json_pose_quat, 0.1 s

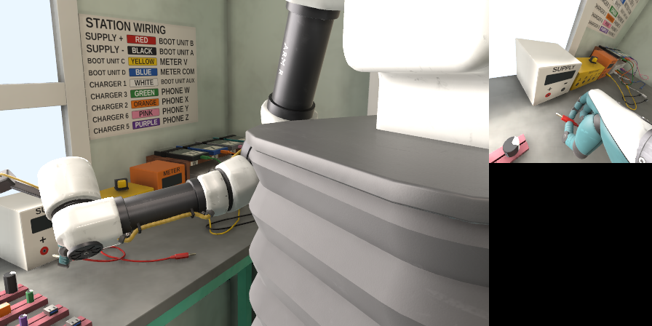R 298 -500 29, 20 -22 -96, -46 -88 10, 0, tips 19 35 106, 19 55 109, 7 45 64, -10 42 57, -22 42 52. Base. Camera 312 231 361, -42 -88 -23, -90 44 0
{"arm": {"position": [0.298, -0.500, 0.029], "rotation": [0.083, 0.962, -0.229, 0.122], "gripper": 0.000, "thumb": [0.019, 0.035, 0.106], "index": [0.019, 0.055, 0.109], "middle": [0.007, 0.045, 0.064], "ring": [-0.010, 0.042, 0.057], "little": [-0.022, 0.042, 0.052]}, "base": [0.000, 0.000, 0.000]}

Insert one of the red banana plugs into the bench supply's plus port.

{"arm": {"position": [0.265, -0.525, 0.029], "rotation": [0.085, 0.956, -0.252, 0.120], "thumb": [0.019, 0.040, 0.103], "index": [0.019, 0.051, 0.107], "ring": [-0.010, 0.043, 0.057], "little": [-0.021, 0.042, 0.052]}, "base": [0.006, 0.010, 0.034]}
